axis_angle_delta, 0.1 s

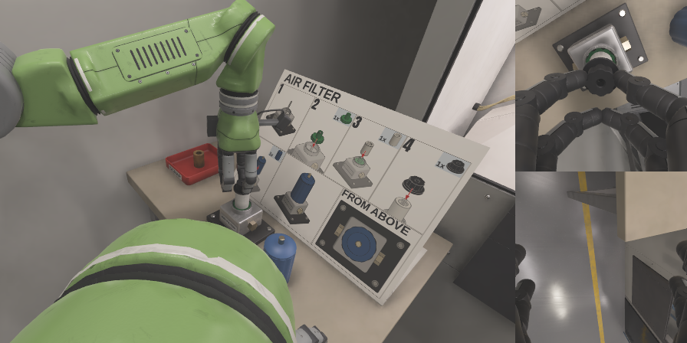R 442 -118 997, 34 8 -94, 92 21 34, 126, tips 18 -74 147, 18 74 147, -18 74 147, -18 -74 147. L 534 219 1001, 0 1 -100, -22 -98 -1, 20, tips 19 17 147, 18 -19 147, -18 -5 143, -18 6 143. Base. Camera 359 -178 1338, 40 71 -58, 90 -43 8

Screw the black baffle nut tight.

right position: 0.0 0.0 0.0; thumb: 0.0 0.0 0.0; index: 0.0 0.0 0.0; middle: 0.0 0.0 0.0; ring: 0.0 0.0 0.0
left position: -0.1 0.0 -0.1; rotation: -0.69 0.39 0.61 0.4; gripper: 0.5; thumb: 0.0 -0.9 -0.3; index: 0.0 1.4 -0.5; middle: 0.0 0.7 -0.3; ring: 0.0 -0.6 -0.2
base: 0.0 0.0 0.0
